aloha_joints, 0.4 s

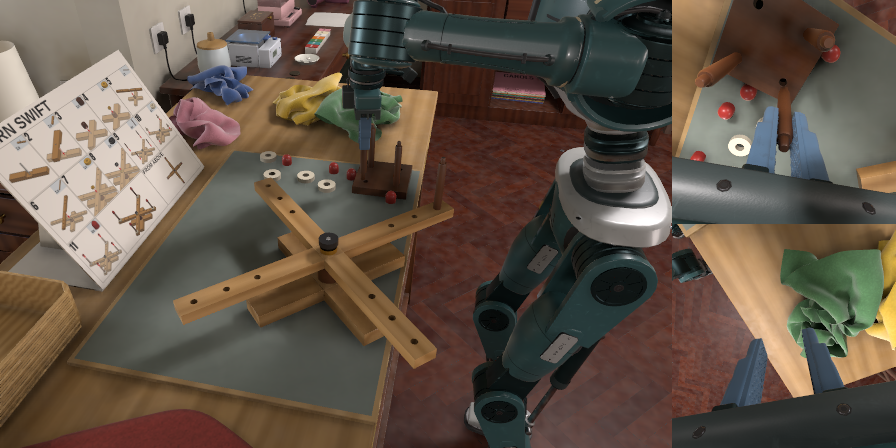R joints 88 67 -79 110 92 -98 147, 422 -320 249, 0 0 -100, 97 -24 0, 34. L joints 94 4 -110 87 -85 70 -85, 427 -47 125, 1 -1 -100, -25 97 -1, 13. Torso joints 478. Base. Camera 272 927 645, 17 -79 -59, -98 -21 0
[1.645, 0.072, -1.915, 1.513, -1.479, 1.228, -1.475, 0.11, 1.531, 1.166, -1.380, 1.914, 1.604, -1.719, 2.561, 0.31, 0.478, 0.000, 0.000, 0.000]

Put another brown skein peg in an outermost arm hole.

[1.714, 0.278, -1.890, 1.535, -1.453, 1.209, -1.655, 0.00, 1.528, 1.168, -1.381, 1.915, 1.601, -1.715, 2.561, 0.31, 0.480, 0.000, 0.000, 0.000]
